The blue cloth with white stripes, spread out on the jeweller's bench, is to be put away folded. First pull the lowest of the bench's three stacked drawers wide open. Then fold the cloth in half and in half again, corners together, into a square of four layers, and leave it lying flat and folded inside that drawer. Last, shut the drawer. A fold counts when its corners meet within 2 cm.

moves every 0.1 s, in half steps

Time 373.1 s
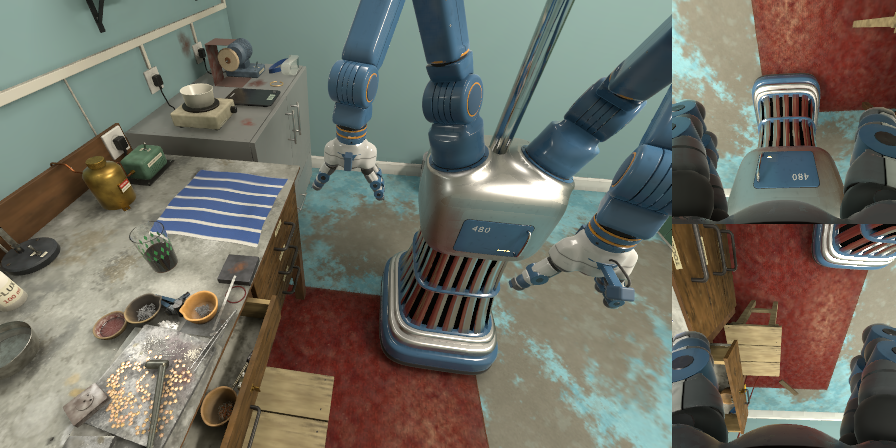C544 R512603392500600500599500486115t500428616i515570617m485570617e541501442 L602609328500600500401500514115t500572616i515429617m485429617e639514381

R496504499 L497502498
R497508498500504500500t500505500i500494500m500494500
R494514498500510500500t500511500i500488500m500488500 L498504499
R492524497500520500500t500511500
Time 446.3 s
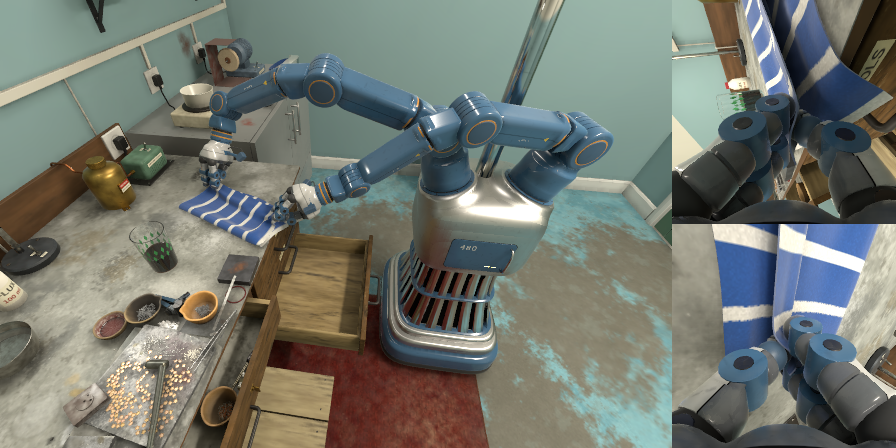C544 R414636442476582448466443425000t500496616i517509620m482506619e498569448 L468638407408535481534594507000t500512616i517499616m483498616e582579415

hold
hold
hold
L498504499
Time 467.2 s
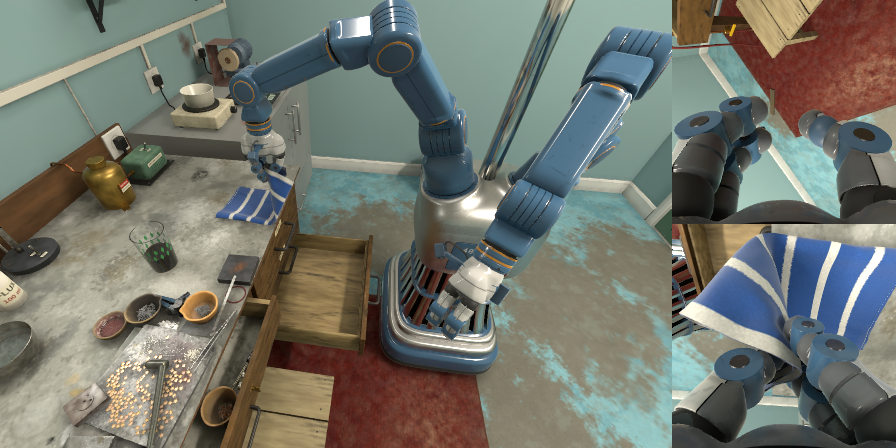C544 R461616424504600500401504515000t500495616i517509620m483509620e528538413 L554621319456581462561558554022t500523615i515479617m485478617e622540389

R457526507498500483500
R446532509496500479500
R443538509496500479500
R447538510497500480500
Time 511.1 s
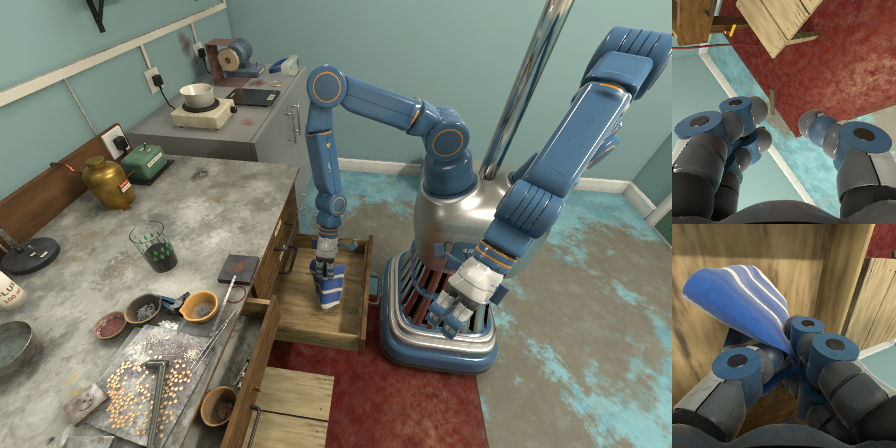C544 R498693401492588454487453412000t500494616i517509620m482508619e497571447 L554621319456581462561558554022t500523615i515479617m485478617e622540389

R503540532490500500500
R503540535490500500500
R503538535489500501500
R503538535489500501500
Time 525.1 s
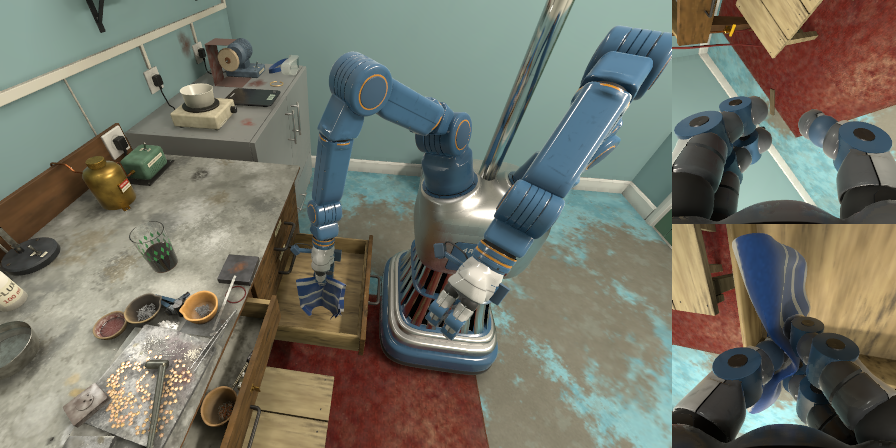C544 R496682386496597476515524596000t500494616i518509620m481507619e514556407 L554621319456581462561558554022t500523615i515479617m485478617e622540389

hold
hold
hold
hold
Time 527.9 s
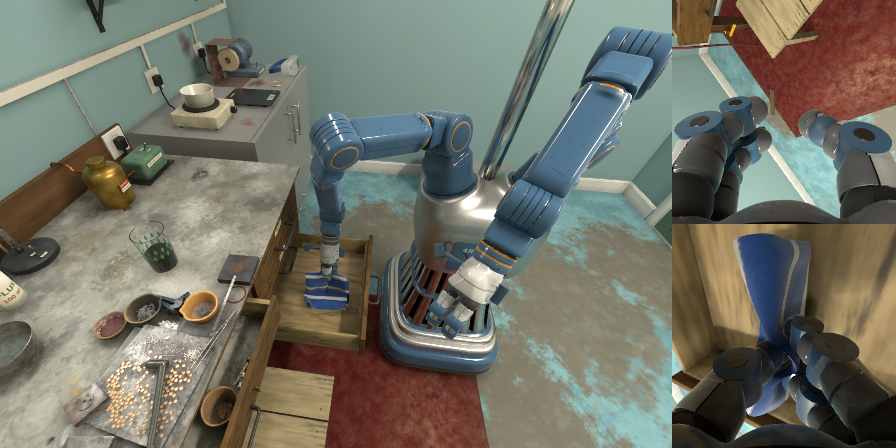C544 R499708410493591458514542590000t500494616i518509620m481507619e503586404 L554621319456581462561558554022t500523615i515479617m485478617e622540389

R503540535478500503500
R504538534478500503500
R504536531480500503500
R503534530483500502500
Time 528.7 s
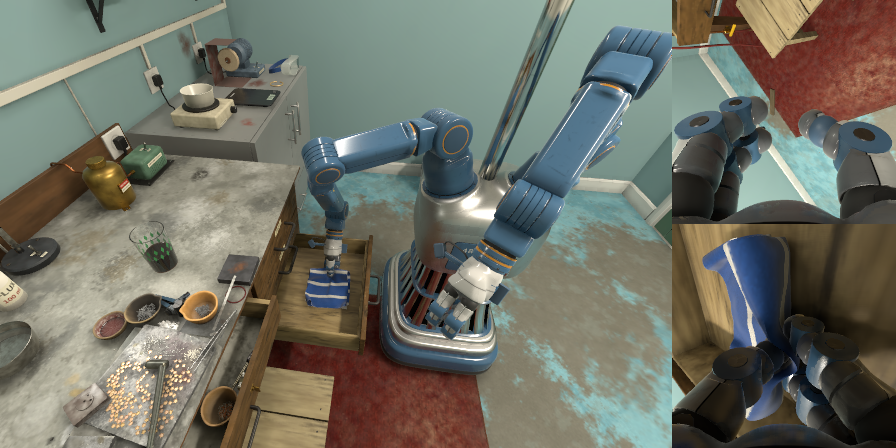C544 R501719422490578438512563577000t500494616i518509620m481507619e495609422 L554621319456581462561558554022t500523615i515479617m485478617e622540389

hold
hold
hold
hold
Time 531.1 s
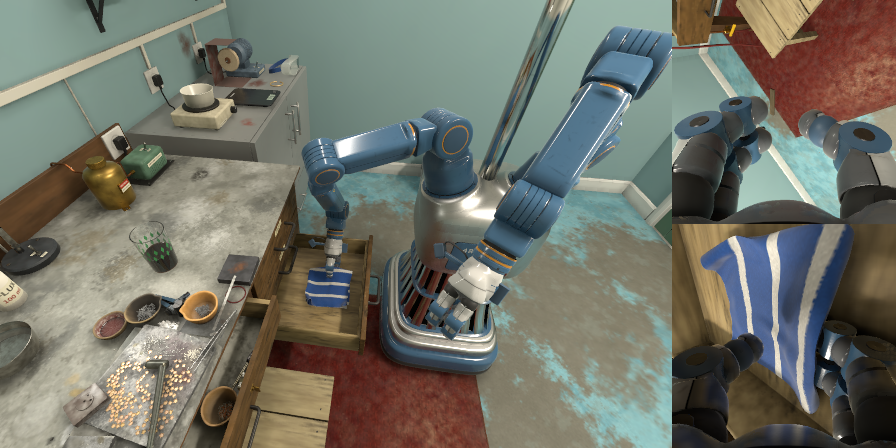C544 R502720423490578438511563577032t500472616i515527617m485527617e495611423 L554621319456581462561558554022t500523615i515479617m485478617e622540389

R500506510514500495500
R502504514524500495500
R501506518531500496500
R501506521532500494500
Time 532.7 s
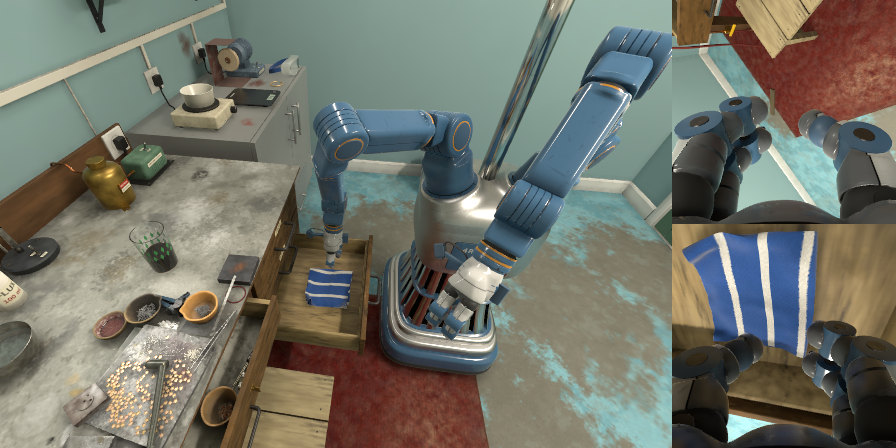C544 R503702424497599483515517597032t500472616i515527617m485527617e505580403 L554621319456581462561558554022t500523615i515479617m485478617e622540389

hold
hold
hold
R501510486497500500500
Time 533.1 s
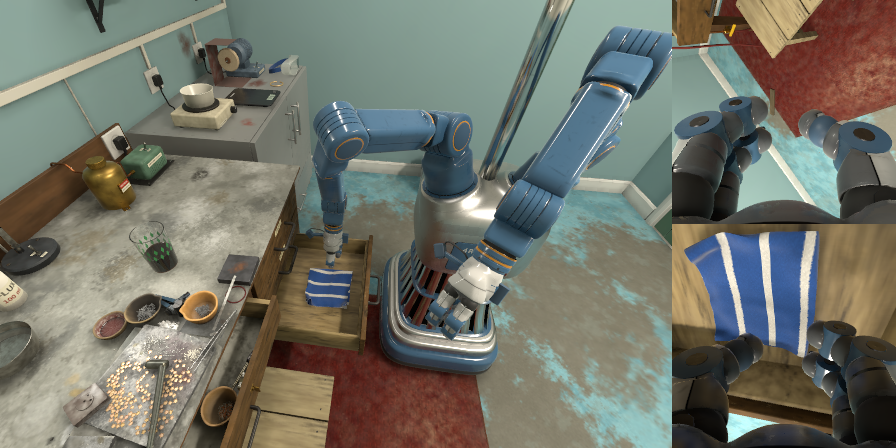C544 R503703423497598483515517597032t500472616i515527617m485527617e505579403 L554621319456581462561558554022t500523615i515479617m485478617e622540389

R505518471493500502500
R507526455489498501500
R509532446484498501500
R511534440482500501500
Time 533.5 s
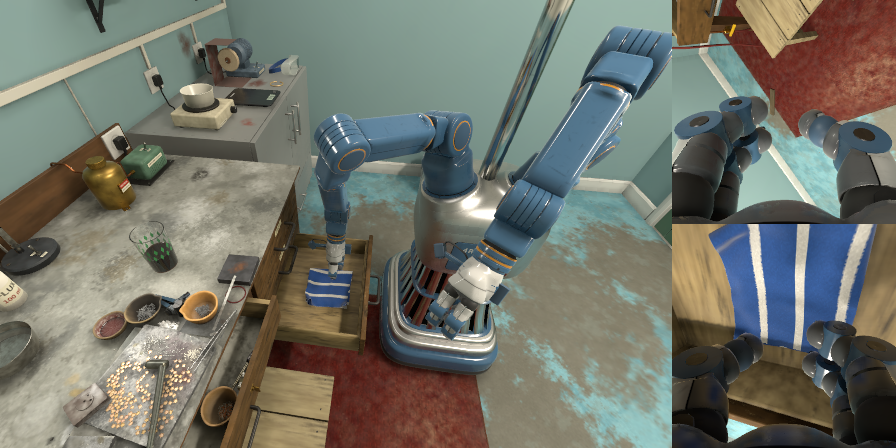C544 R505708413496596473514527595032t500472616i515527617m485527617e506584400 L554621319456581462561558554022t500523615i515479617m485478617e622540389

R511534440482502504500
R511534443482500504500
R510534447486500502500
R507532458492500501500
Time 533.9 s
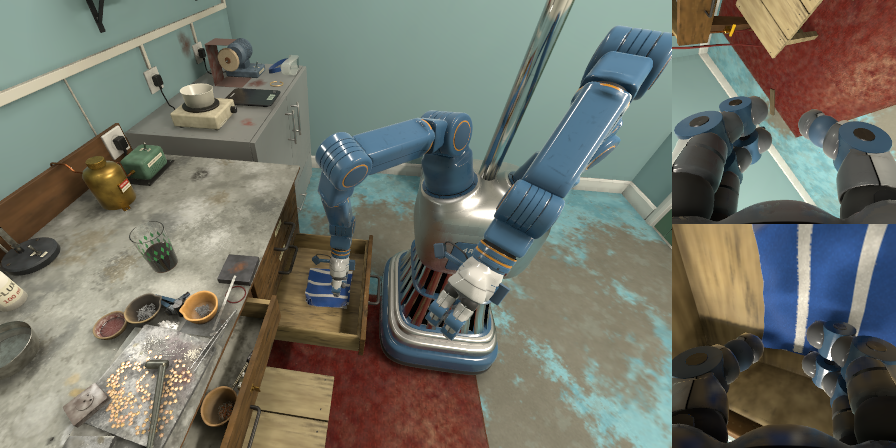C544 R507714402494593463514538592032t500472616i515527617m485527617e507593396 L554621319456581462561558554022t500523615i515479617m485478617e622540389

R504528468494500501500
R503524477
R501522478
R500516480
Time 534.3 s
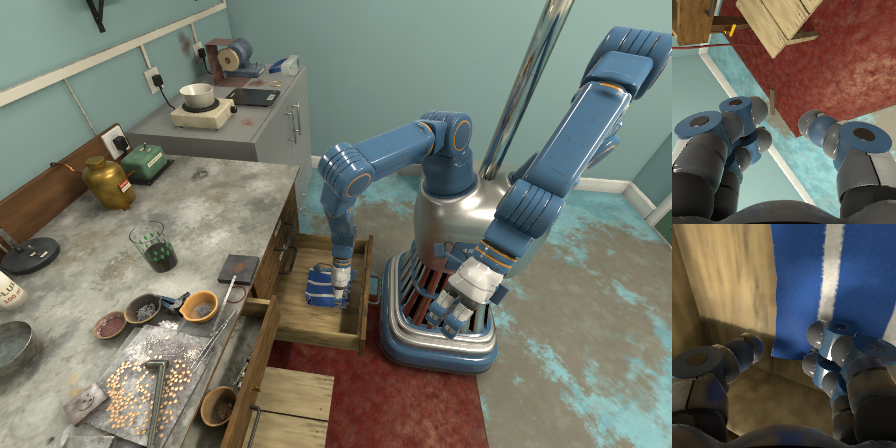C544 R509719395494592460514540591032t500472616i515527617m485527617e509597394 L554621319456581462561558554022t500523615i515479617m485478617e622540389

R501510483
R501506483
R501504483
R501504483
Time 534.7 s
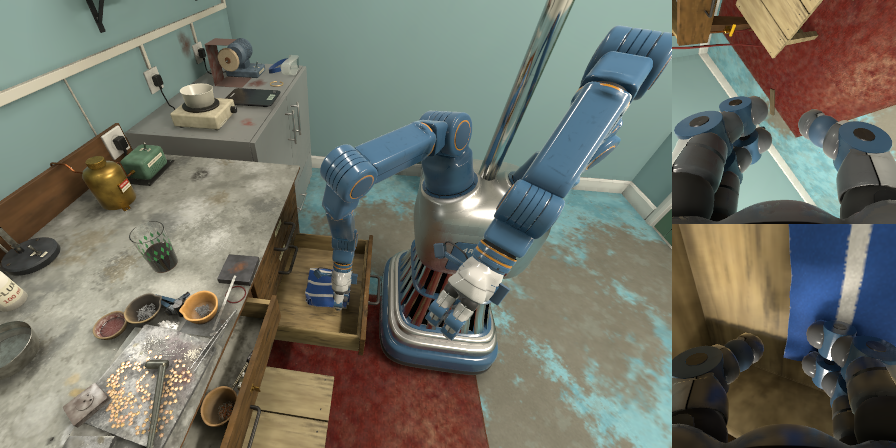C544 R509720392494592460514540591032t500472616i515527617m485527617e510597392 L554621319456581462561558554022t500523615i515479617m485478617e622540389

R502504481
R502504481
R501506483
R499506484
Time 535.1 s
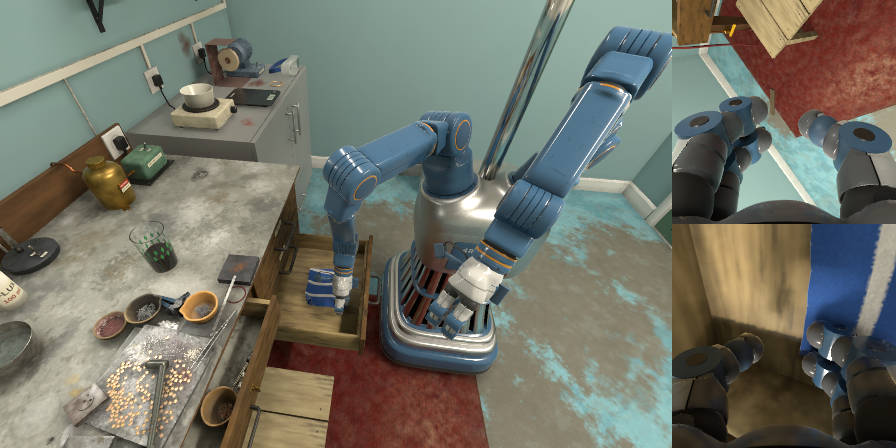C544 R510720389494592460514540591032t500472616i515527617m485527617e511597390 L554621319456581462561558554022t500523615i515479617m485478617e622540389

R499506484
R501504486
R500504487
hold
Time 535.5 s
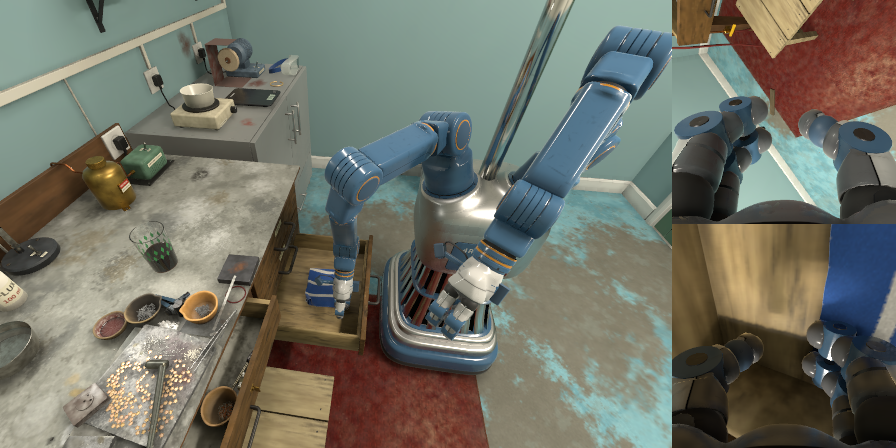C544 R510720385494592460514540591032t500472616i515527617m485527617e512597389 L554621319456581462561558554022t500523615i515479617m485478617e622540389

hold
R498502499
R498496499
R497486498
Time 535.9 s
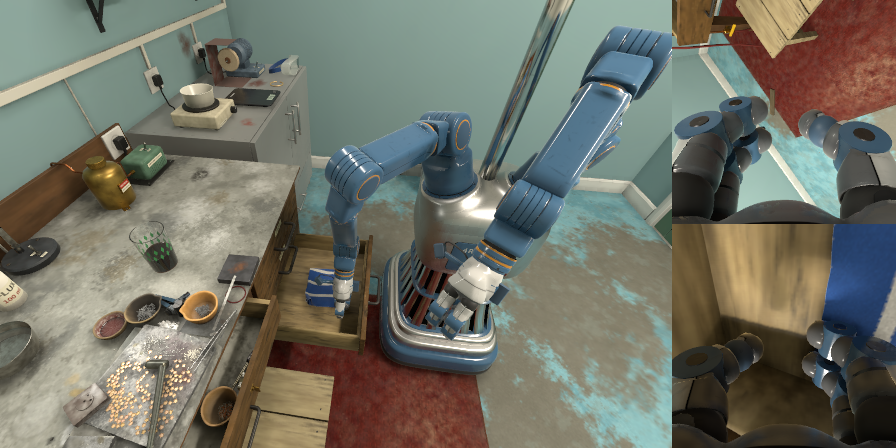C544 R510719385494592460514540591032t500472616i515527617m485527617e513596389 L554621319456581462561558554022t500523615i515479617m485478617e622540389

R494478498
R491474506
R486472515
R478474531
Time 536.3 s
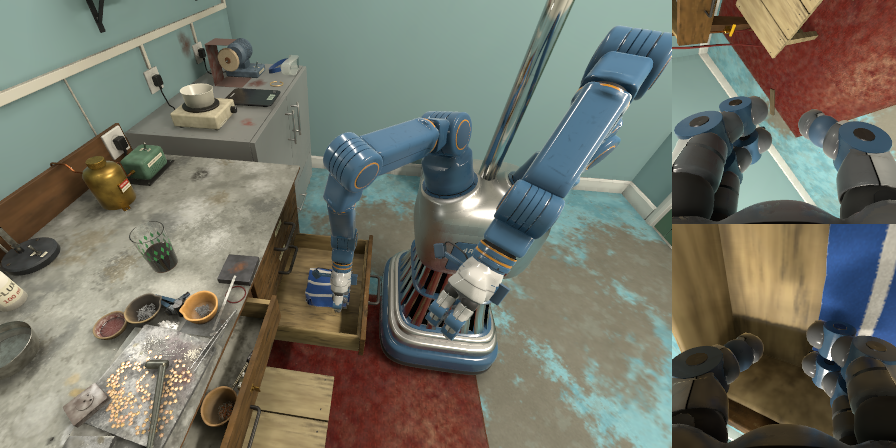C544 R508713387494592460514540591032t500472616i515527617m485527617e512590391 L554621319456581462561558554022t500523615i515479617m485478617e622540389

R474478548
R470480555
R469482554
R474486543
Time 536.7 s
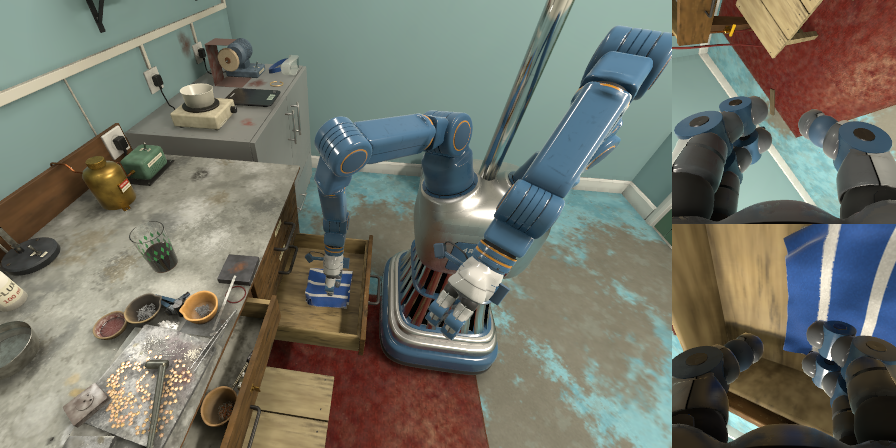C544 R502707400494592460514540591032t500472616i515527617m485527617e507585398 L554621319456581462561558554022t500523615i515479617m485478617e622540389

R481492531
R489498514
hold
hold
hold
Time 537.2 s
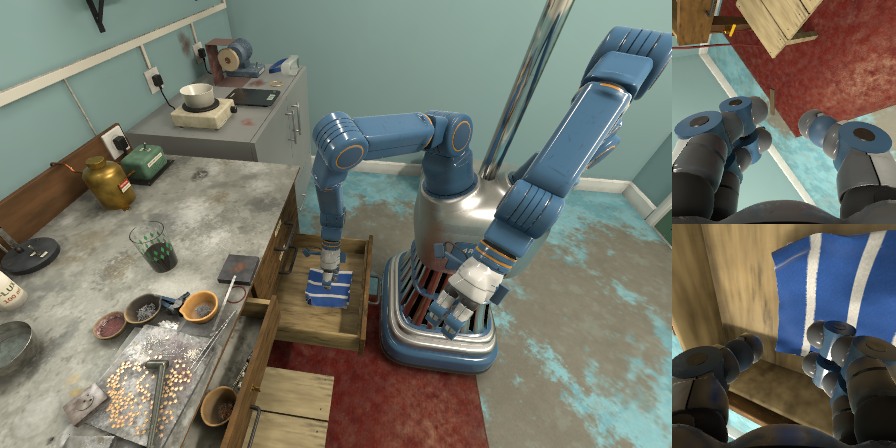C544 R500706403494592460514540591032t500472616i515527617m485527617e505584401 L554621319456581462561558554022t500523615i515479617m485478617e622540389

R507510510
R518520526
R525528537
R530532543
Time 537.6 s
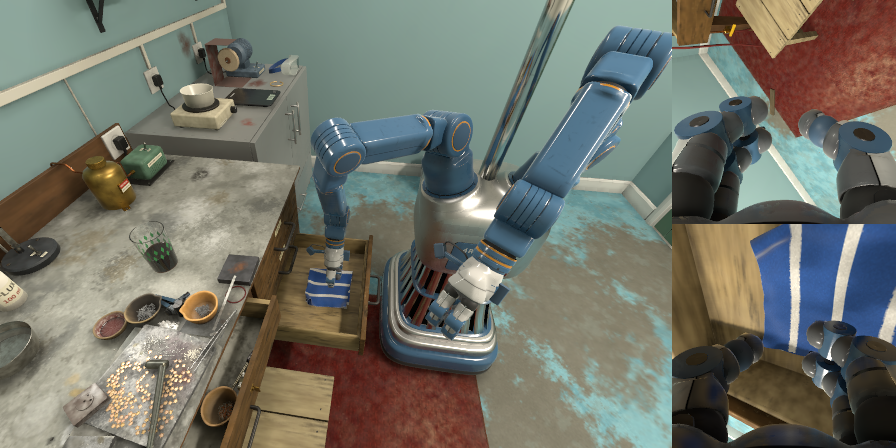C544 R504709408494592460514540591032t500472616i515527617m485527617e504589402 L554621319456581462561558554022t500523615i515479617m485478617e622540389

R530532543
R526532538
R518530526
R509528517
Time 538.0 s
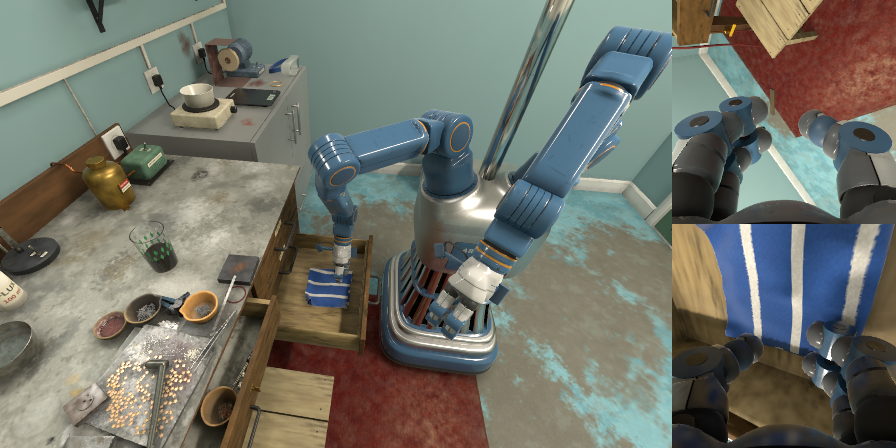C544 R510715416494592460514540591032t500472616i515527617m485527617e502598404 L554621319456581462561558554022t500523615i515479617m485478617e622540389

R506524512
R501518508
R498514509
R500510510
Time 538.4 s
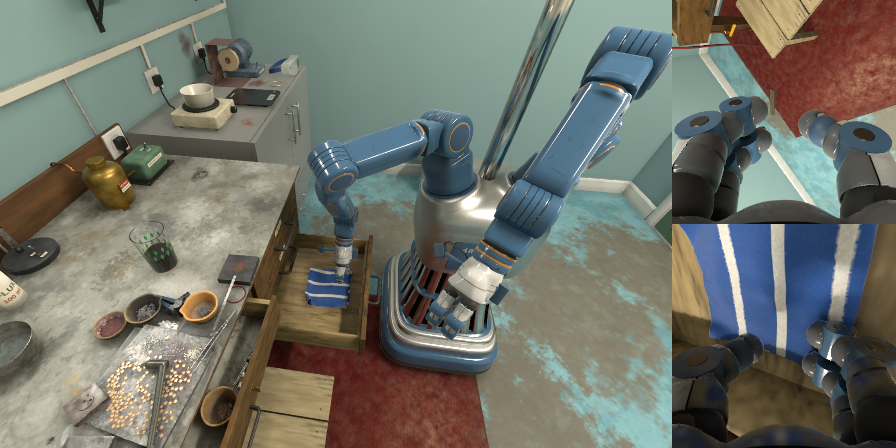C544 R511719418494592460514540591032t500472616i515527617m485527617e501603405 L554621319456581462561558554022t500523615i515479617m485478617e622540389

R501506511
R501504511
R501504511
R501504511
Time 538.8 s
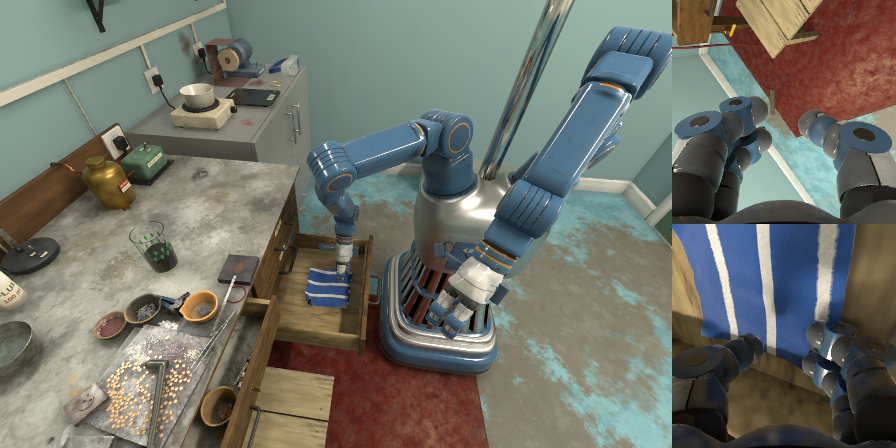C544 R511719421494592460514540591032t500472616i515527617m485527617e500604407 L554621319456581462561558554022t500523615i515479617m485478617e622540389

R500504510
R500502507
hold
R497498500
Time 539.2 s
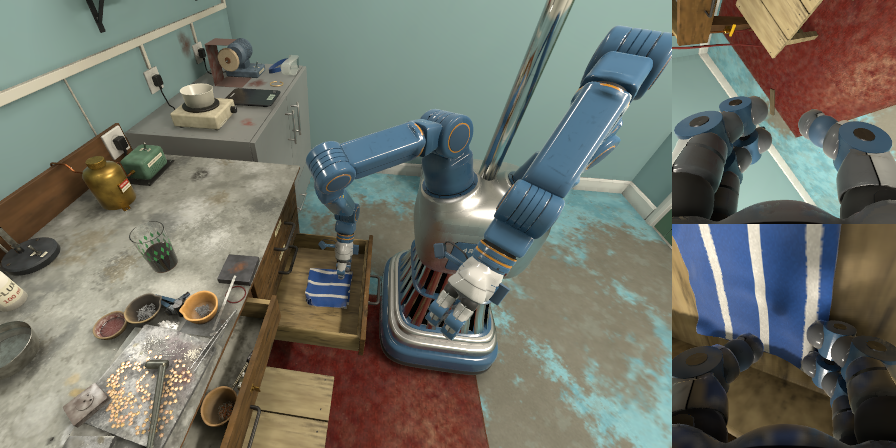C544 R512719423494592460514540591032t500472616i515527617m485527617e500604408 L554621319456581462561558554022t500523615i515479617m485478617e622540389

R497488498
R495480496
R491478488
R485478476
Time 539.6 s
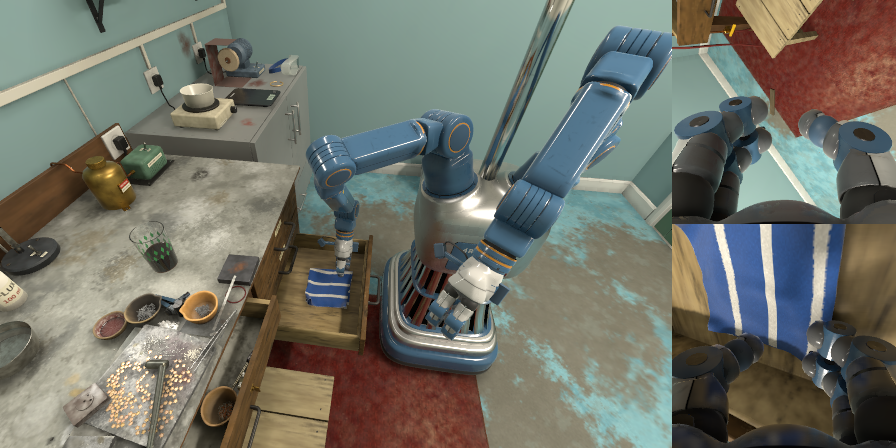C544 R511715422494592460514540591032t500472616i515527617m485527617e500599407 L554621319456581462561558554022t500523615i515479617m485478617e622540389

R476478459
R472482448
R471482443
R470482444
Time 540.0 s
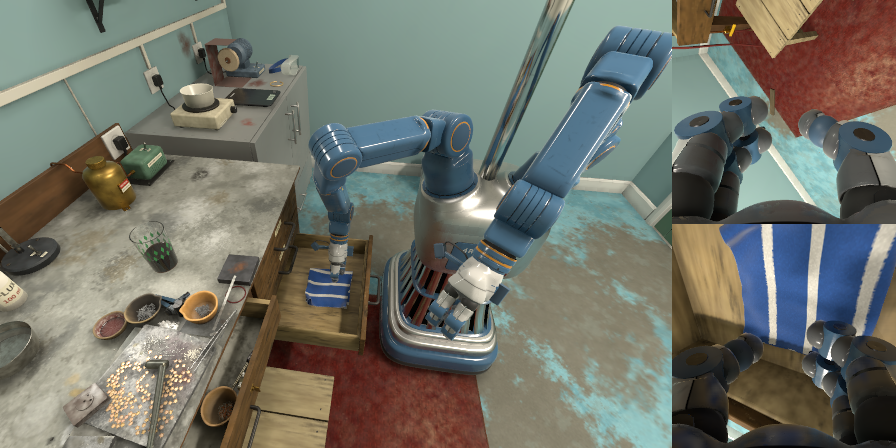C544 R505710411494592460514540591032t500472616i515527617m485527617e503590403 L554621319456581462561558554022t500523615i515479617m485478617e622540389

R474486452
R481490463
R489496479
R495502494
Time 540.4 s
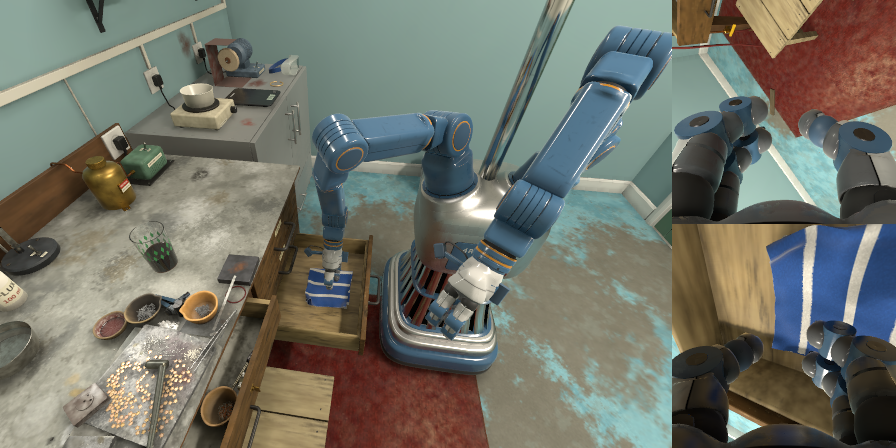C544 R502707404494592461514540591032t500472616i515527617m485527617e505585401 L554621319456581462561558554022t500523615i515479617m485478617e622540389

hold
hold
R509512512
R519520525
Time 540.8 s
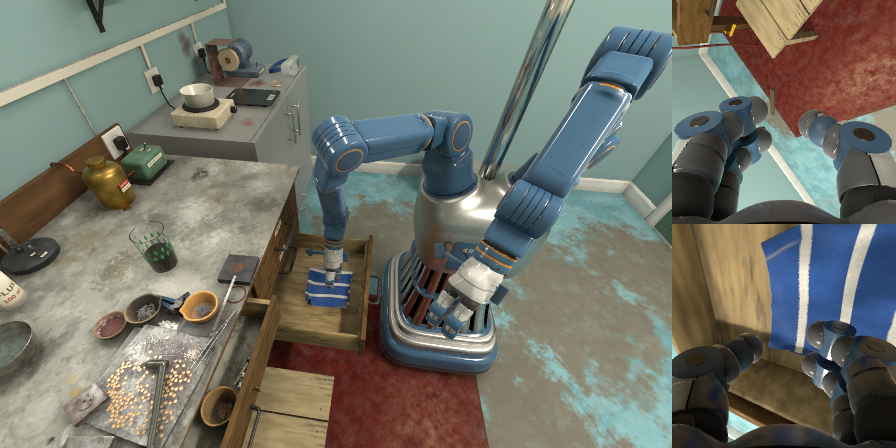C544 R502707404494592460514540591032t500472616i515527617m485527617e505586401 L554621319456581462561558554022t500523615i515479617m485478617e622540389

R529528535
R534532541
R532534540
R527532533
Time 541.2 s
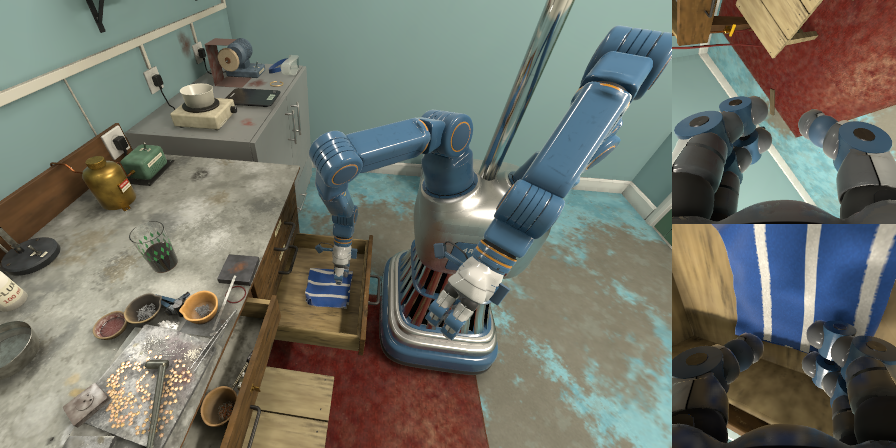C544 R510714414494592460514540591032t500472616i515527617m485527617e503595402 L554621319456581462561558554022t500523615i515479617m485478617e622540389

R517530523
R508528516
R504524511
R503518510
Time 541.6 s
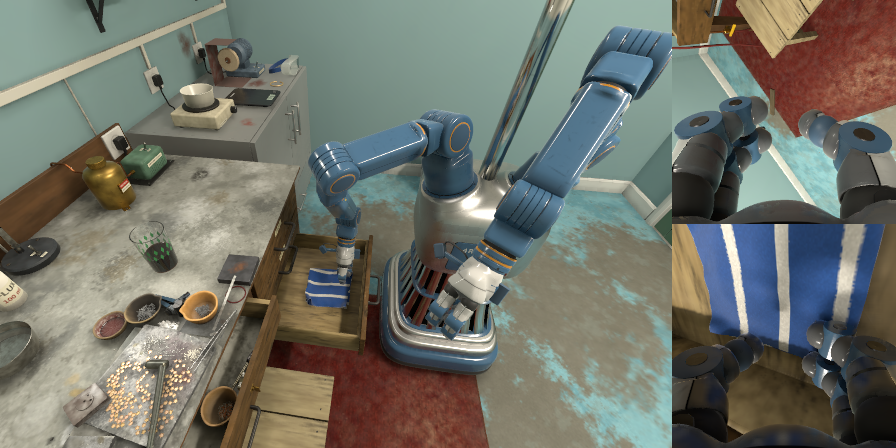C544 R512719417494592460514540591032t500472616i515527617m485527617e502603404 L554621319456581462561558554022t500523615i515479617m485478617e622540389

R500514510
R500510510
R500506510
R499506512
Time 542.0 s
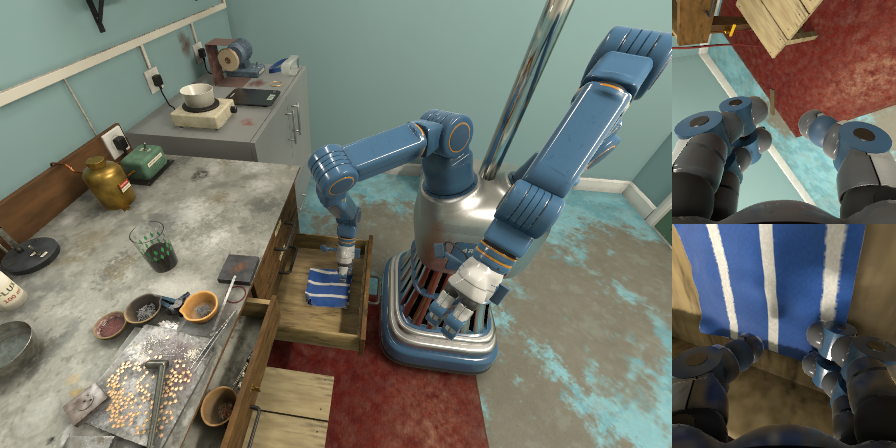C544 R513720420494592460514540591032t500472616i515527617m485527617e501605405 L554621319456581462561558554022t500523615i515479617m485478617e622540389

R500506513
R501504511
R501504511
R501506511
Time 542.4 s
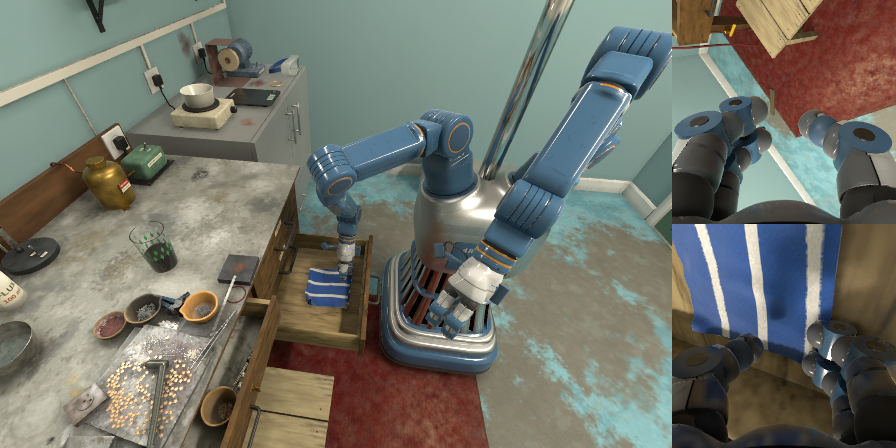C544 R513721423494592460514540591032t500472616i515527617m485527617e501606407 L554621319456581462561558554022t500523615i515479617m485478617e622540389

R500504507
hold
R497494500
R496484499
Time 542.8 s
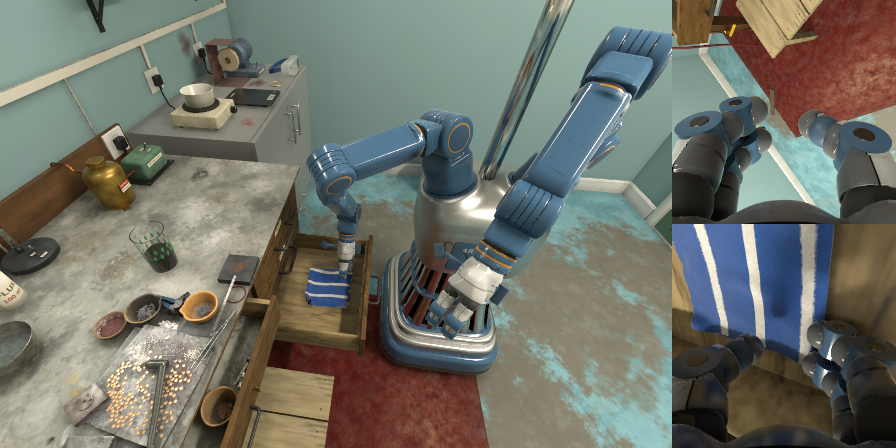C544 R513719424494592460514540591032t500472616i515527617m485527617e500606407 L554621319456581462561558554022t500523615i515479617m485478617e622540389

R494478495
R492476491
R481476475
R469476458
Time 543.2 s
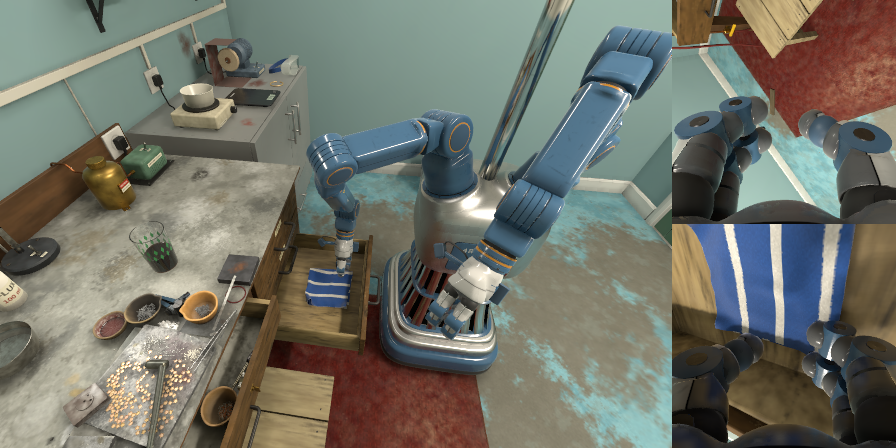C544 R510713420494592460514540591032t500472616i515527617m485527617e501598406 L554621319456581462561558554022t500523615i515479617m485478617e622540389

R464476452
R462476451
R467480457
R476486466
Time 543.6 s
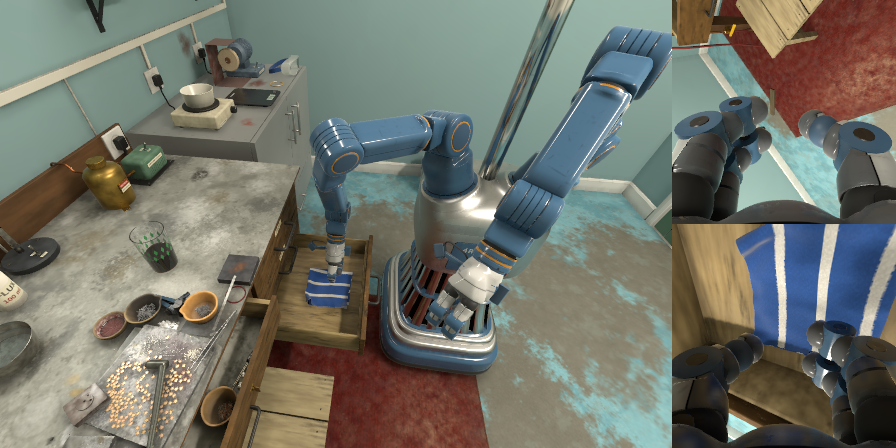C544 R503708410494592460514540591032t500472616i515527617m485527617e503588403 L554621319456581462561558554022t500523615i515479617m485478617e622540389

R485494481
hold
R498504499
hold
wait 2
